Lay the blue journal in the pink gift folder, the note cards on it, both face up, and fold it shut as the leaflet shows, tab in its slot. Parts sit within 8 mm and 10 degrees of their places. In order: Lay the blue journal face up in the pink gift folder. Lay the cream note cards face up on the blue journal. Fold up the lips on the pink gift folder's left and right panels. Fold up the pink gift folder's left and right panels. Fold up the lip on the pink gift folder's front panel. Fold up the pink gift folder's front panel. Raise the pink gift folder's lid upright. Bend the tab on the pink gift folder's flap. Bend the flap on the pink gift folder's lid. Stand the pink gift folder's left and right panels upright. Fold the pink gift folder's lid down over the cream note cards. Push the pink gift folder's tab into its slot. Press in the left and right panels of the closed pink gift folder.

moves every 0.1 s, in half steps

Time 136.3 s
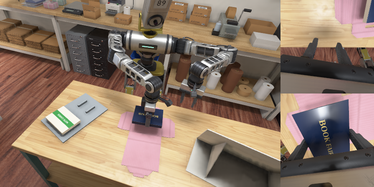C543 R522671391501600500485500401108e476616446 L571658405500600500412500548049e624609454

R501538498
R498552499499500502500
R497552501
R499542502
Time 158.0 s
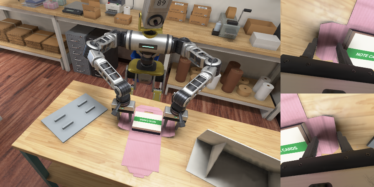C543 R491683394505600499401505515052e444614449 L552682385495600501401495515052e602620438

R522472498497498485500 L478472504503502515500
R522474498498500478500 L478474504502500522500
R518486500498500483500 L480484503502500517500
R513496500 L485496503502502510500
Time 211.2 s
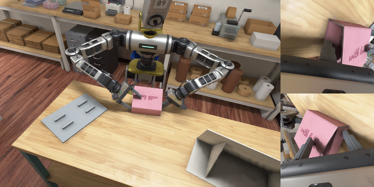C543 R505675419575566494439567458082e409637471 L542683421439579504421439505000e634635461

R518510509492484532500
R516508508494486524500e524470472
R514504507496490516500e521476477
R514502507496492507500
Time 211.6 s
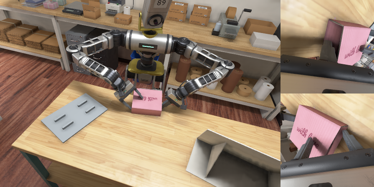C543 R506676420563578495430553452081e414630466 L542684421439579504421439505000e634635461

R512502506
hold
hold
R510502503504496509505 L509498500
R506502501509496523512 L526496502
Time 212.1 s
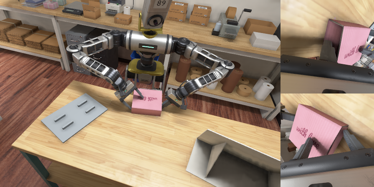C543 R506676420560580496429551451086e415628465 L542683421439579504421439505000e634635462

R499502497508498531500 L540494510499500497500
R494502495508498533507 L543490518499500488514
R494502490505490530500 L542482528499500477507
R495502484501480523506 L541478539499500468497e513468514
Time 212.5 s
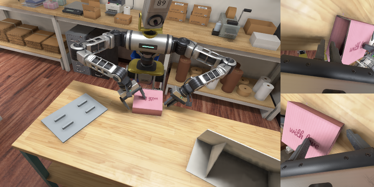C543 R506676419542591502421537451101e423622458 L551681425446584503416446505006e638633467

R498502478500472518500 L536480548500500466500
R499504477500468513500 L529482556501502467511
R500504478499466511500 L518488573505502469500
R503506481499464511500 L506496589510502472508
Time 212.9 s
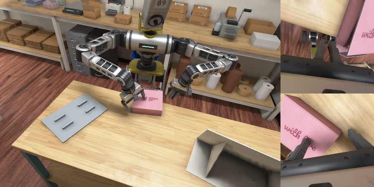C543 R506676415531594511431530434107e432621453 L557677438467594504406467505015e639628468

R508504489502464510500 L496502599512502472500
R514504494504464509494 L485502598511504474526
R517504498505464507500 L459502578500502478500e441482431
R517504498505466507500 L437502553491500479529e409474405
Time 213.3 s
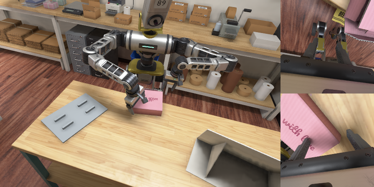C543 R509676414521595521449529419101e442622449 L553678457486599510401485506049e633625459

R516502499505466507500 L417502529481500481500e371470392
R516502499505464507492 L408504513474500484518e350468402
R516502504507464504500 L412508504471498491500e357476428
R516504508508466502491 L427514498471498496513e375484455
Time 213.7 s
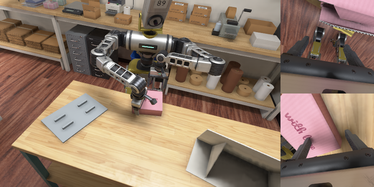C543 R512676414511595530470532410093e453622446 L535679461498600492400498506095e603619439

R516502513509466500500 L439520495469500499500
R516504513510468498496 L446524492465500502500
R512502511508474497500 L462522487464500504500
R509502509505482498500 L478520482464500504500
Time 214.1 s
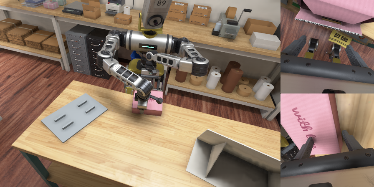C543 R515676416503592538491538408080e461623445 L524683459498595468400500506108e582618434

L491516482471500503500
L496512487481500501500
L499506493490500502500
hold
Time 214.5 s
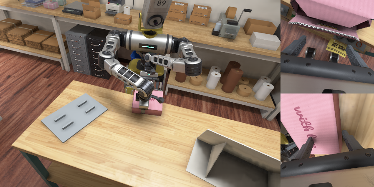C543 R516676417502592539495539408080e462624445 L523686456497588453400500506108e575618434

hold
hold
R502494505507502499508
R501486512517502498500
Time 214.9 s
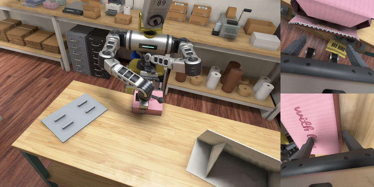C543 R516676417502591541494541409082e463624445 L523686456497588453400499506108e575618434

R502484514517502498500
R502488514512502499500 L502500496
R502492513507500499500 L507500486503502499500
R501496512504500500500 L513500475505504498500
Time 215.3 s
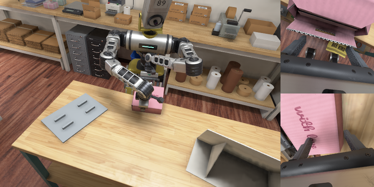C543 R516673420504587550494550414088e464624445 L523686455497589454400500507108e577618434

R501498507 L511500470507504499500
L504502471510502498500
L501504471510498498500
L499504472
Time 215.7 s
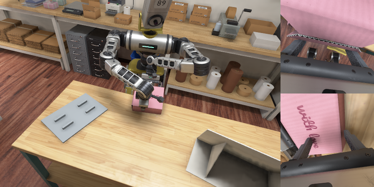C543 R516673421504586551493551414088e464624445 L524686449496591460400499509108e586617435

L501504476503498499500
L500504478
L501504480501496498500
L500502487499496497500
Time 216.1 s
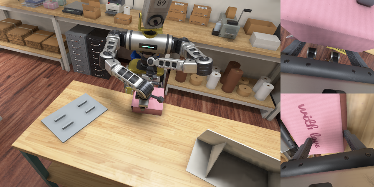C543 R516673420504587550493550414089e464624445 L524686447495592462401498510108e589617435

L503498495495496497500
R500504504 L502492501489496499500
L501488498489496499500
L499488493492496498500
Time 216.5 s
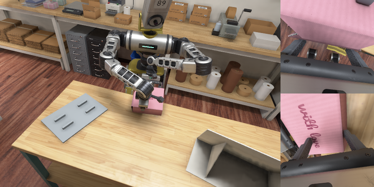C543 R516673420504587550493550414088e464624445 L525685447496591459400499509108e587616435

L498490486
L497492480
L498496483
hold
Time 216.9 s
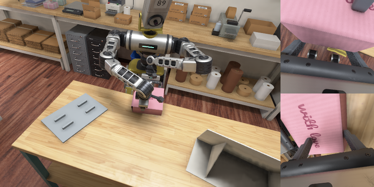C543 R516673420504587550493550414088e464624445 L524683446497591458400500509108e588615435

hold
R502508505490500502500 L498500490495498502500
R501514507476500503500 L498500490492498503500
R500518509467498503500 L498498490
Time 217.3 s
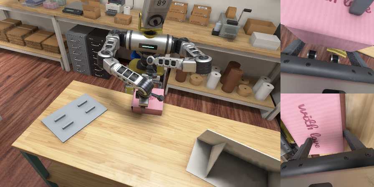C543 R516674420503591541493542409088e460623445 L524683445496590456400500509108e587615435

R500518509467498503500
R501518507467500503500
R502518505467500503500
R502518505474500502500e478482507 L498500490
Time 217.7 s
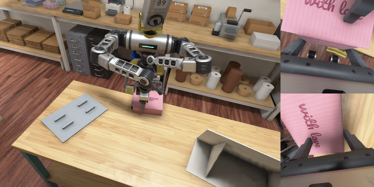C543 R516675421502599517492517402087e452619447 L524683446496590456400500509108e587615435

R502518505481498501500
hold
hold
R501512503
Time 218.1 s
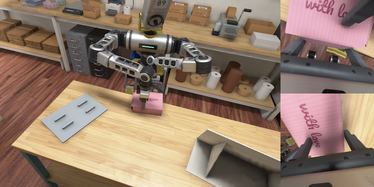C543 R516676421501600509493509401087e450616447 L524683445496590456400500509108e587616435

hold
L500498496
L503496508
L506492523498500499500
L507478535507502499500
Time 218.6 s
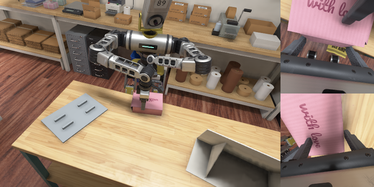C543 R516677421501600509493509401088e450617447 L525683447496589455400500509108e586615435

L507464535517500498490
L505458521522498496500
L501460507524500497483
L500472500519500499500
